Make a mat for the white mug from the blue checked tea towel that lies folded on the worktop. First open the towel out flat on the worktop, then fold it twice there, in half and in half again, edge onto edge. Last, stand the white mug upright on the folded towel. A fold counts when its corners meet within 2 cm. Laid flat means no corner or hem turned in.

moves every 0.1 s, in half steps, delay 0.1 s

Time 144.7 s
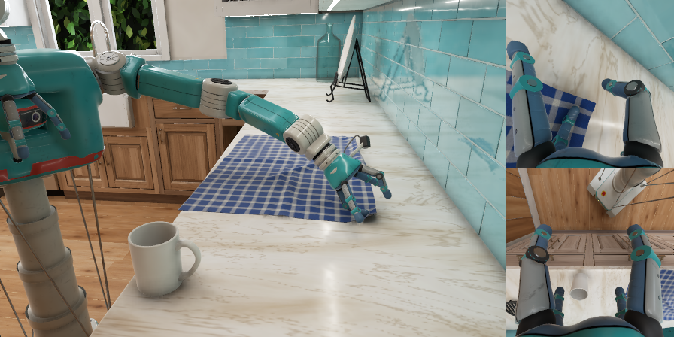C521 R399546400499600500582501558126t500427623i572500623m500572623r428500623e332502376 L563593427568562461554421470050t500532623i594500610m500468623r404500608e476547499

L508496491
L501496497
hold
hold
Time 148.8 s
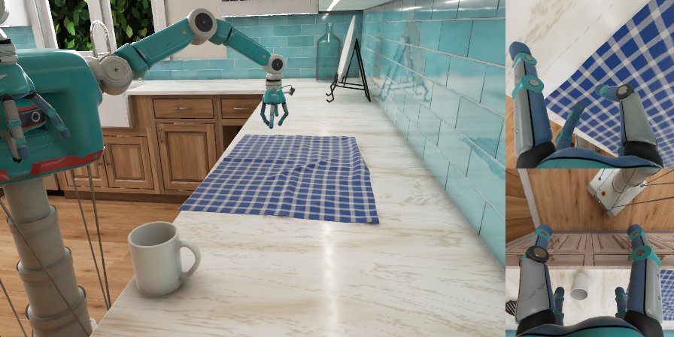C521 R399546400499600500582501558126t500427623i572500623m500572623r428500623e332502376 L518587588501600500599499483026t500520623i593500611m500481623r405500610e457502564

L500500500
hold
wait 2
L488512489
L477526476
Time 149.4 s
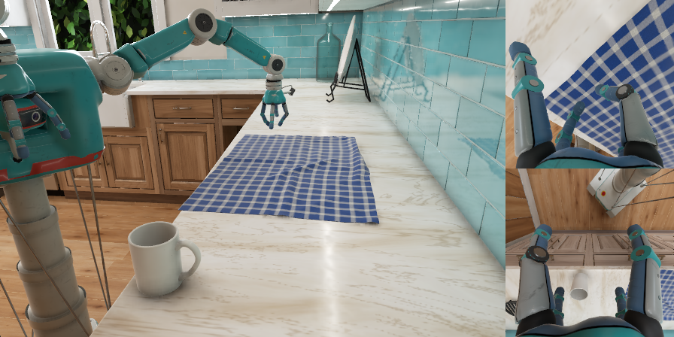C521 R399545400499600500582501558126t500427623i572500623m500572623r428500623e332502376 L518588588501600500599499483026t500520623i593500611m500481623r405500610e458502564

L473532471
L474532473
L482528483499500503500
L494522494
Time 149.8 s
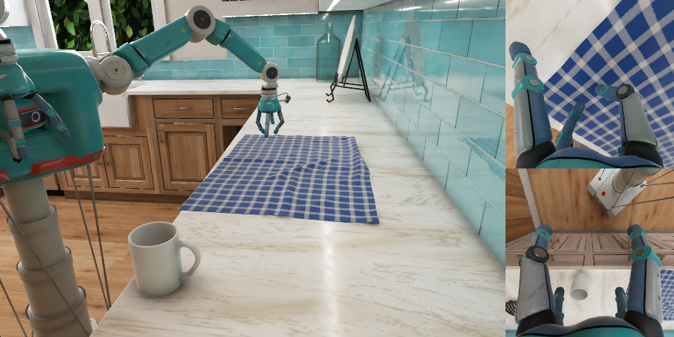C521 R399546400499600500582501558126t500427623i572500623m500572623r428500623e332502376 L513595582501600500599499483026t500520623i593500611m500481623r405500610e456500564

L497520499
L498518501
L498510501
hold
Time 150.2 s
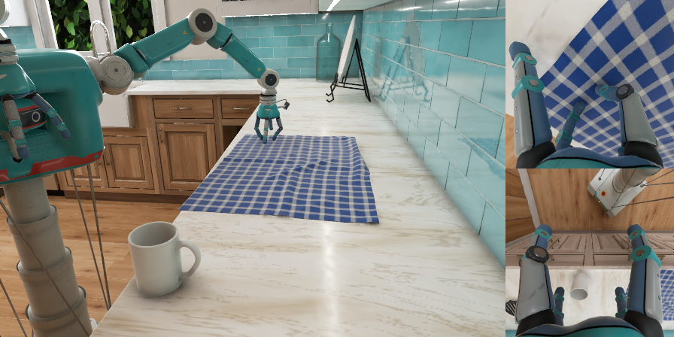C521 R399545400499600500582501558126t500427623i572500623m500572623r428500623e332502376 L512599581500600500599500483025t500520623i593500611m500481623r405500610e458502564

L501504502500500500500
Lt500500501
L496504501
L486502503500498500500t500501501m500499501
L472502505500496500500
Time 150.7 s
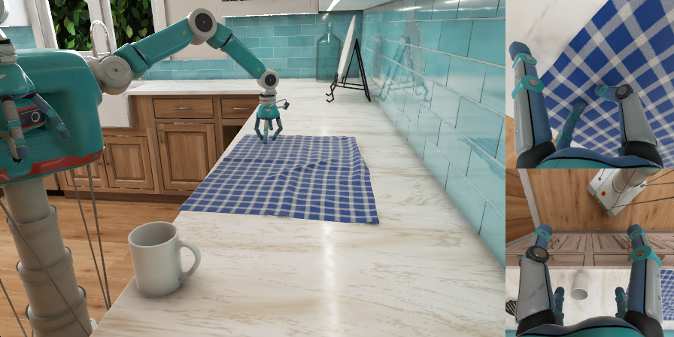C521 R399546400499600500582501558126t500427623i572500623m500572623r428500623e332502376 L512599581500600500599499484025t500519623i593500611m500481623r405500610e458502564

L467502507501496502500m500498501
L464502506501496502500
L466502505498494501500
L464502506498494501500
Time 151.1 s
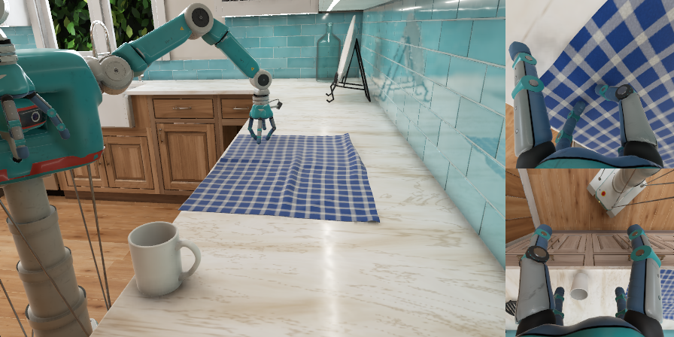C521 R399546400499600500582501558126t500427623i572500623m500572623r428500623e332502376 L505599582501600500599499487025t500520623i593500611m500481623r405500610e455498564

L467502507501496502500
L470502506501496502500m500497501
L482502504
hold
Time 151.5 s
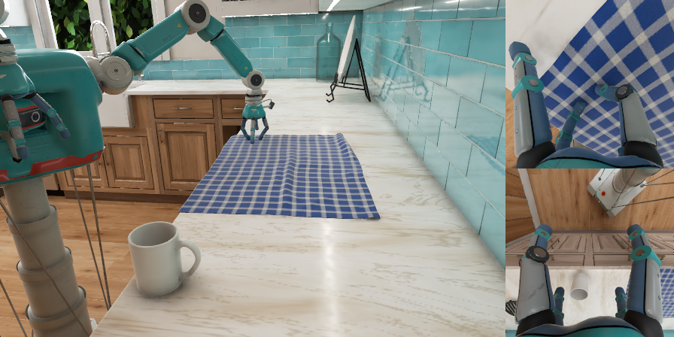C521 R399546400499600500582501558126t500427623i572500623m500572623r428500623e332502376 L499599583501600500600499491026t500520623i593500611m500481623r405500610e452494565

L496502501
hold
L494502502
L484502503501498502500m500497500
L474502505501496502500
L468502505500496500500
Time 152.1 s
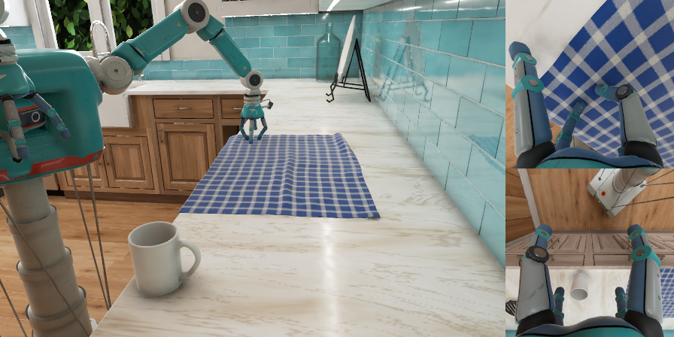C521 R399546400499600500582501558126t500427623i572500623m500572623r428500623e332502376 L498599584500600500600500491026t500520623i593500611m500480623r405500610e452493565

L465502503498496501500m500499500
L465502503499496503500m500501500
L470502504501496502500
L482502502
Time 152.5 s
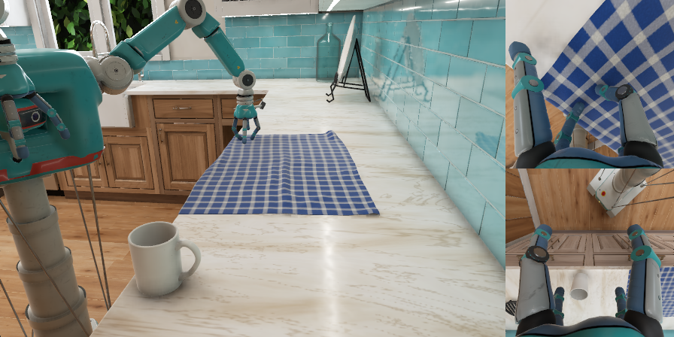C521 R399545400499600500582501558126t500427623i572500623m500572623r428500623e332502376 L491599584500600500600500494027t500520623i593500611m500479623r405500610e449490565

L492502503
hold
hold
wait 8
L498478501
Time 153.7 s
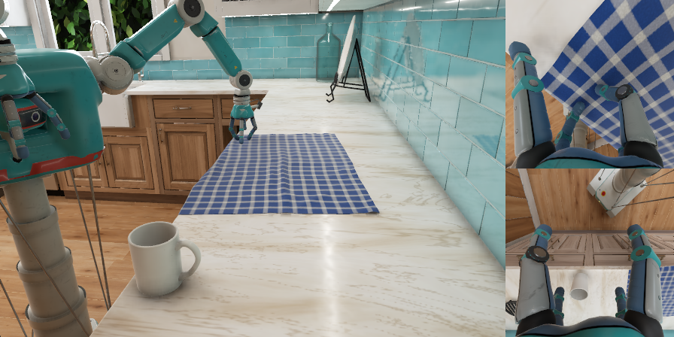C521 R399546400499600500582501558126t500427623i572500623m500572623r428500623e332502376 L489599585500600500600500495027t500520623i593500611m500480623r405500610e448489565

L504454501498498501500
L535444503500494500500
L567450505500490500500
L589466506500488500500
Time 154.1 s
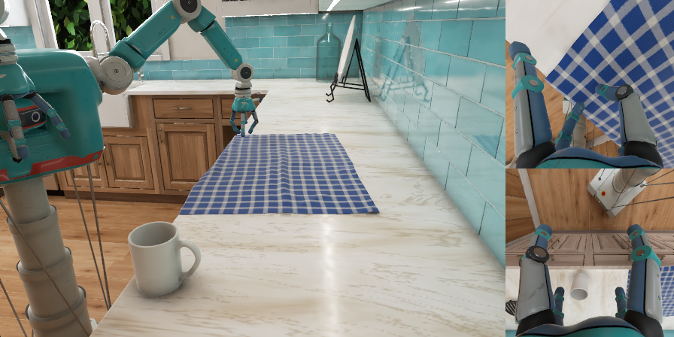C521 R399545400499600500582501558126t500427623i572500623m500572623r428500623e332502376 L490593585500600500600500497027t500520624i593500611m500480623r405500610e446486564

L597480507500486500500
L597486507501484497500
L597490505502484493500
L599494504504486486500
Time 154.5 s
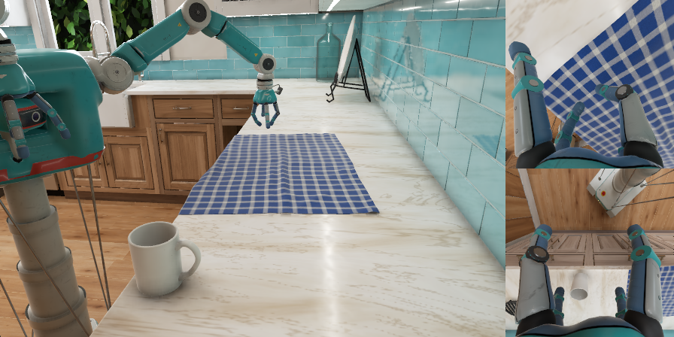C521 R399545400499600500582501558126t500427623i572500623m500572623r428500623e332502376 L513586586500600500600499508027t500520624i593500611m500480623r405500610e455496563

L596500503507486478500
L585504503510486473500
L575506502509488470500
L564510501510492467500
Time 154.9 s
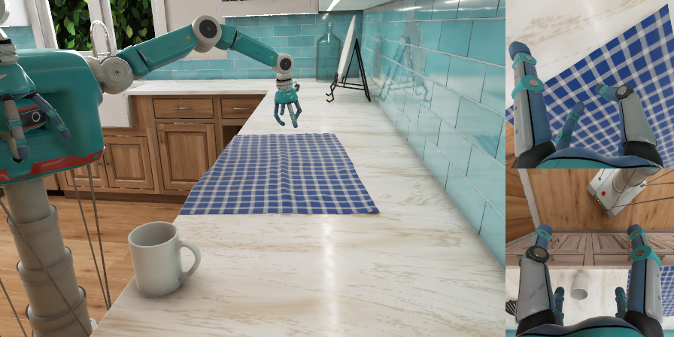C521 R399546400499600500582501558126t500427623i572500623m500572623r428500623e332502376 L534587587514599505597485519027t500520624i593500611m500480623r405500610e462508563

L557512500510492467500
L551512500508492468500
L547512501508492468500
L542514500509494470500
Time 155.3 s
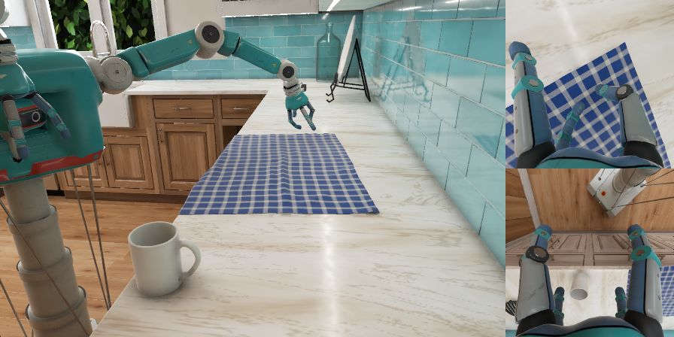C521 R399545400499600500582501558126t500427623i572500623m500572623r428500623e332502376 L546589587534593513590464523027t500520624i593500611m500480623r405500610e463512562

L540514499509494470500
L532510500506496475500
L521506499503498484500
L511500501
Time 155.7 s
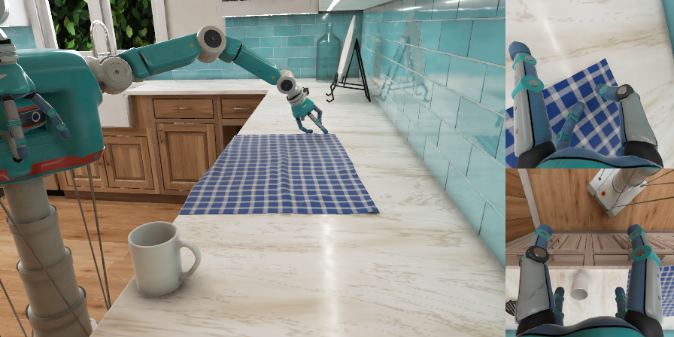C521 R399546400499600500582501558126t500427623i572500623m500572623r428500623e332502376 L557592587555581520577441524027t500520624i593500611m500480623r405500610e465515562

L503500501501500497500
L500498500
hold
L498498501
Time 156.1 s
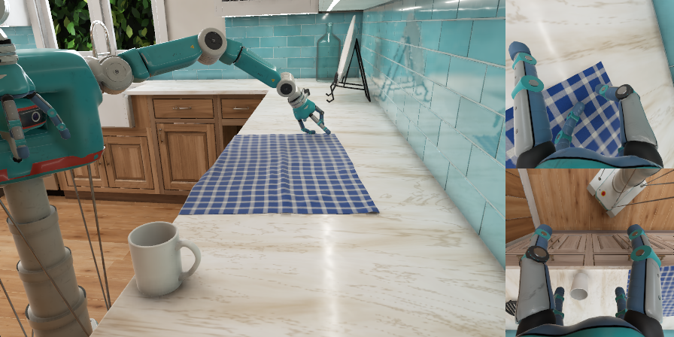C521 R399546400499600500582501558126t500427623i572500623m500572623r428500623e332502376 L558593587558579521575439524027t500520624i593500611m500480623r405500610e465517561

L498506501
L499516503
L501520502
L500518500
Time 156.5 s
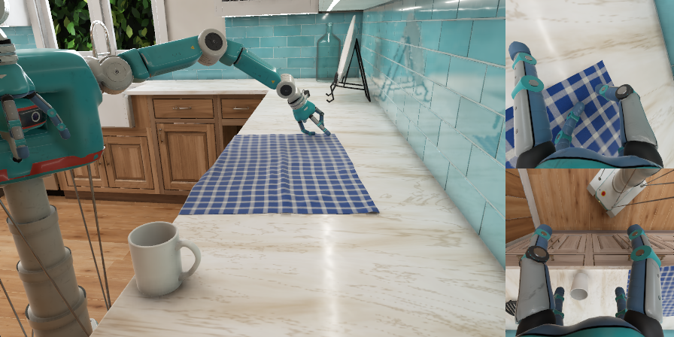C521 R399545400499600500582501558126t500427623i572500623m500572623r428500623e332502376 L558594587558579521575439524027t500520624i593500611m500480623r405500610e465518561

L498510501
hold
hold
hold
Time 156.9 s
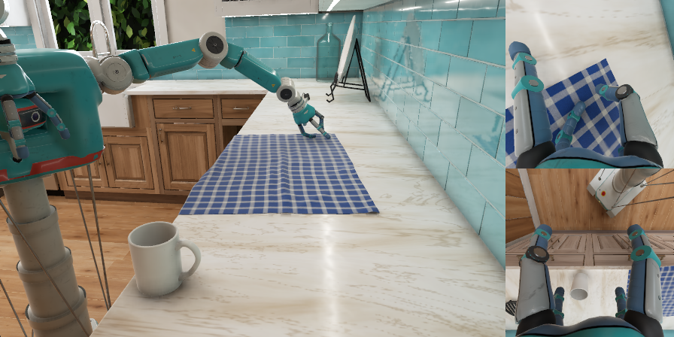C521 R399546400499600500582501558126t500427623i572500623m500572623r428500623e332502376 L558597586558579521575439524025t500520624i593500611m500482622r405500610e466520561

L511500494m500497502
L523502486
L527502480m500497502
L527502480m500496502
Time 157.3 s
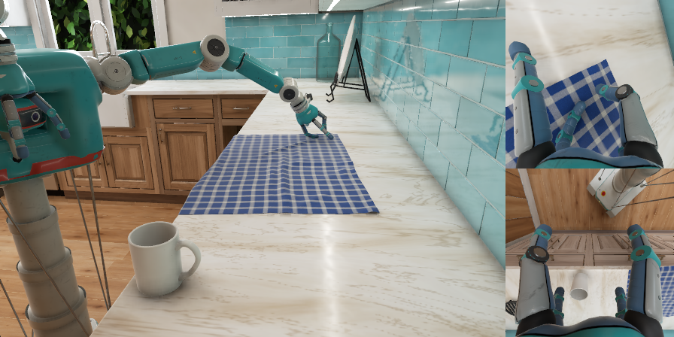C521 R399545400499600500582501558126t500427623i572500623m500572623r428500623e332502376 L561597585557579522575439524024t500520624i593500611m500483622r405500610e467522560

L527502480m500495502
L527502480
L525502481m500494502
L523502481
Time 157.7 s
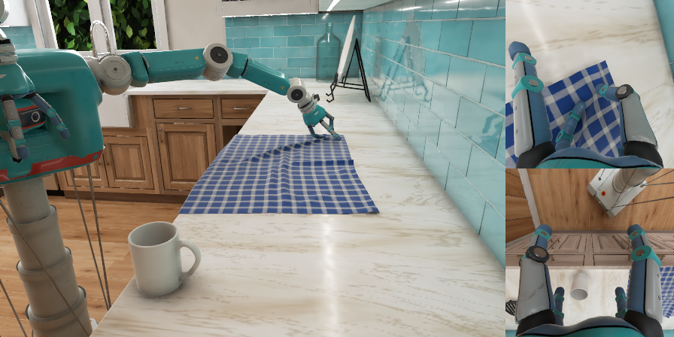C521 R399545400499600500582500558126t500427623i572500623m500572623r428500623e332502376 L567597580557579521575439524024t500520624i594500611m500483623r405500610e470528556

L515502488m500493502
hold
Lm500493502
Lm500493502
L499498498
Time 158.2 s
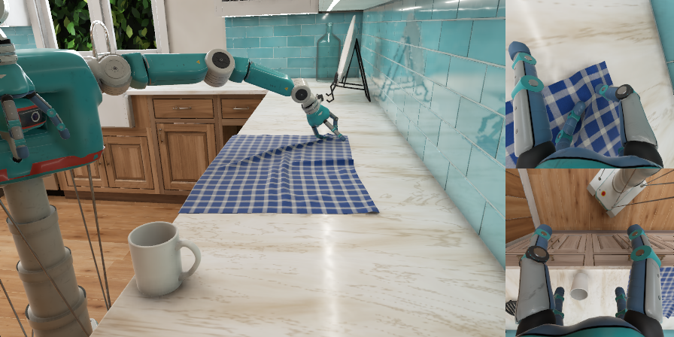C521 R399545400499600500582501558126t500427623i572500623m500572623r428500623e332502376 L570597579558579522575439524025t500520624i594500611m500482623r405500610e471533553

L495478498m500493502
L490454491t500503500m500489502
L488440464500504506500t500512500m500487500
L487446432498510513500m500492499
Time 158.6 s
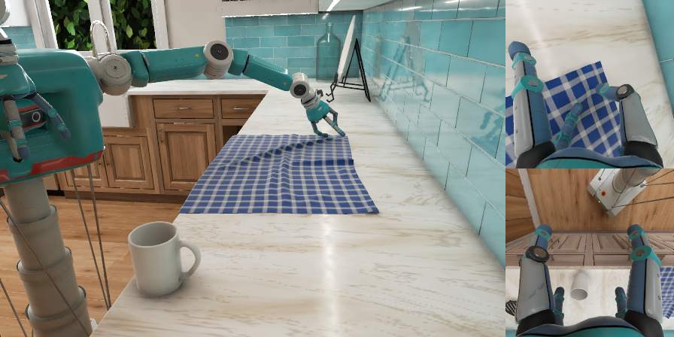C521 R399545400499600500582501558126t500427623i572500623m500572623r428500623e332502376 L568591576557579521576439524035t500522624i594500611m500473625r405500610e470526555

L489460411498514518500i503500497m500496499
L490474402498516520500m500500499
L491480400498516520500
L491482400496516520500
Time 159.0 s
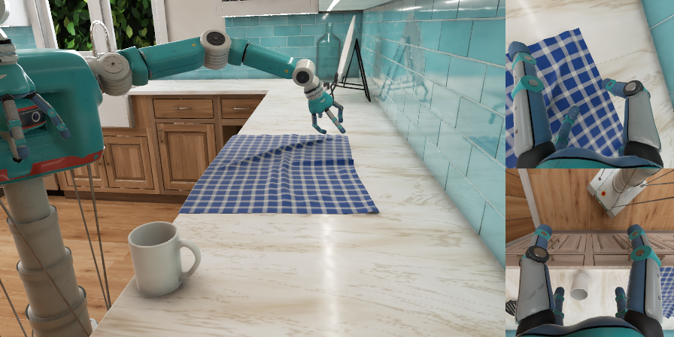C521 R399546400499600500582501558126t500427623i572500623m500572623r428500623e332502376 L566583556548587515585450516051t500532624i594500611m500468623r405500609e470519554

L490480398496518520500
L490482398496518518500
L491484400494518515500
L491486400495518510500e515502459
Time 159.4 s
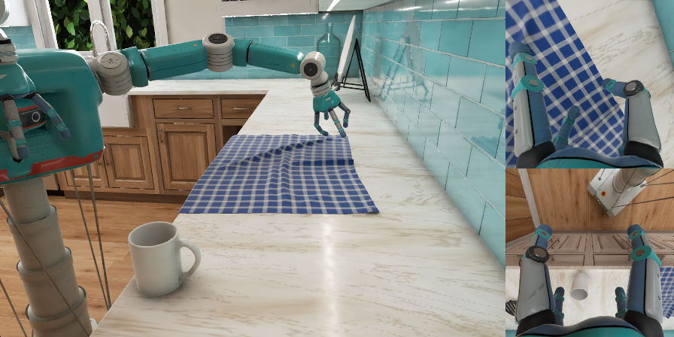C521 R399546400499600500582501558126t500427623i572500623m500572623r428500623e332502376 L563580533536593507593464505050t500532624i594500611m500468623r405500609e474520546

L491490400494518506500e512500462
L493494399492520503500e511504464
L493498399491520499500
L493502399491518492500
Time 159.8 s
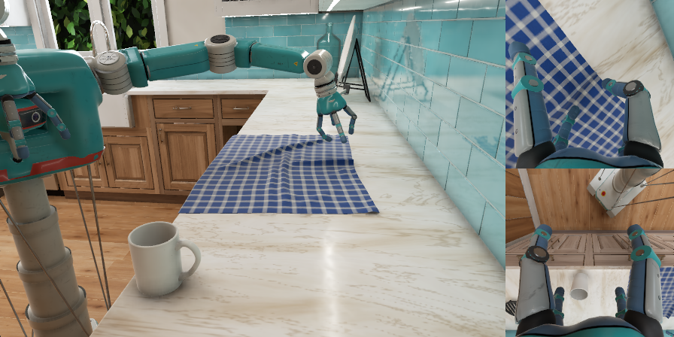C521 R399546400499600500582501558126t500427623i572500623m500572623r428500623e332502376 L562579510533594497594467493050t500532624i594500611m500468623r405500609e476521538

L493504399492518488500
L493506399490518484500
L495512400489518480500
L495516400490518476500
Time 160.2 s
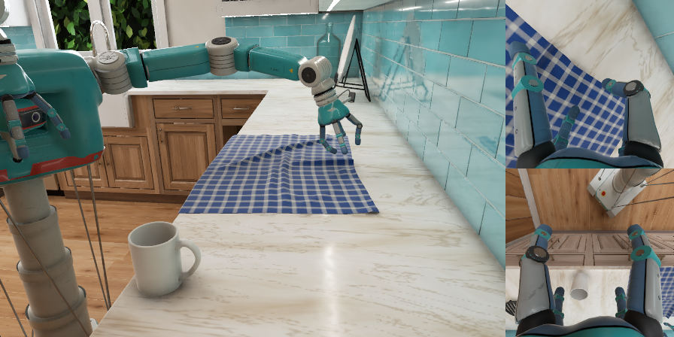C521 R399546400499600500582501558126t500427623i572500623m500572623r428500623e332502376 L561580487541590486589457482050t500532624i594500611m500468623r405500609e478522533

L496516402491518474500
L494516401491516474500
L495516400493516473500
L495516400492516471500
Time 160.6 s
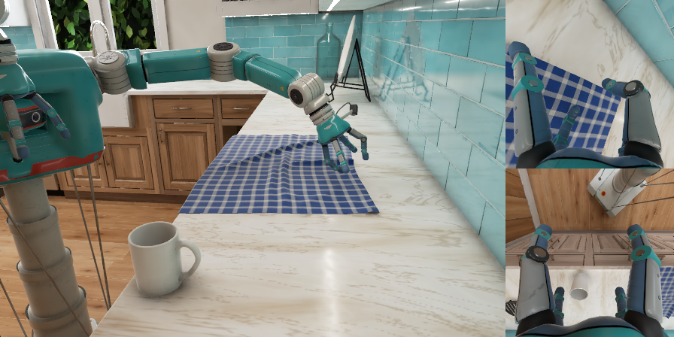C521 R399546400499600500582501558126t500427623i572500623m500572623r428500623e332502376 L560584464555580474576440475050t500532624i594500611m500468623r405500609e479526527

L495514405492514471500
L496512413495512474500
L497510436497510480500
L498506458497506486500
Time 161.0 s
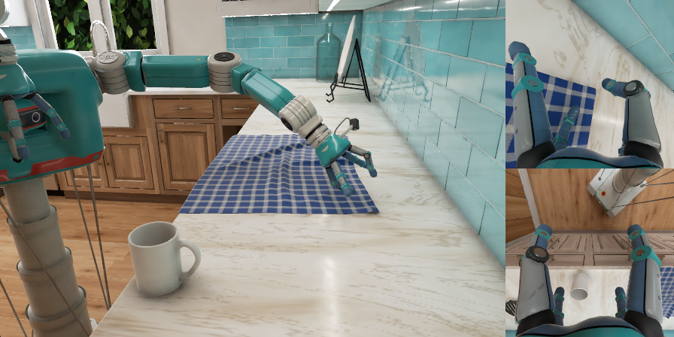C521 R399546400499600500582501558126t500427623i572500623m500572623r428500623e332502376 L560587443566566465559425470050t500532624i594500611m500468623r405500609e480532517

L499500484
L499496496
L499496503
hold
hold
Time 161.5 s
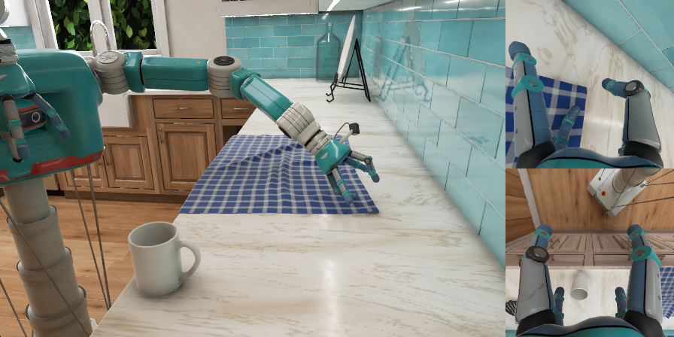C521 R399546400499600500582501558126t500427623i572500623m500572623r428500623e332502376 L560588439568563463555422470050t500532624i594500611m500468623r405500609e480534513

L499504503
L499512503
L499516503
L499516503
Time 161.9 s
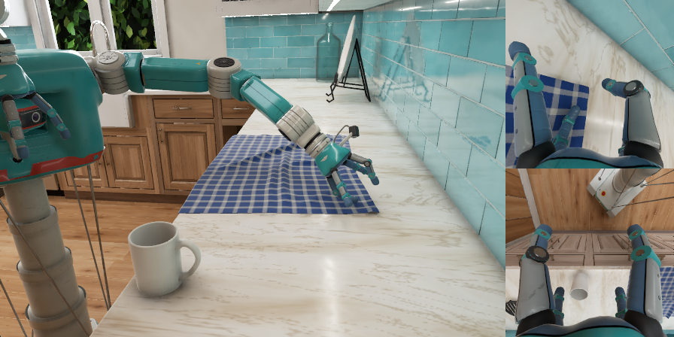C521 R399546400499600500582501558126t500427623i572500623m500572623r428500623e332502376 L560590440568563463555422470050t500532624i594500611m500468623r405500609e479535513

L496516501e499506496
L496514501e499504496
Le499504498
hold
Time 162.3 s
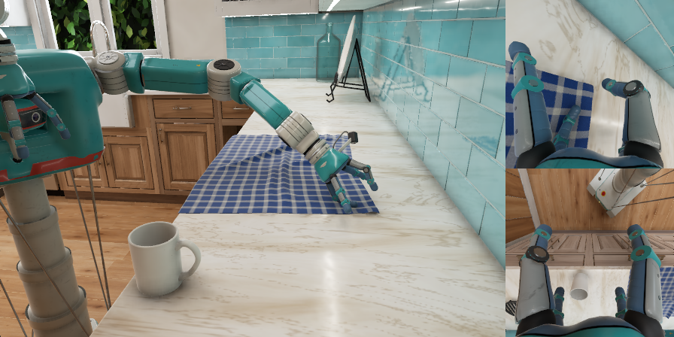C521 R399545400499600500582501558126t500427623i572500623m500572623r428500623e332502376 L559593440568563463555422470048t500532624i594500611m500471623r405500609e479536512

Lm500496501
hold
L502502499m500495501
L504502486m500494501
L506502475
L507502466m500493501
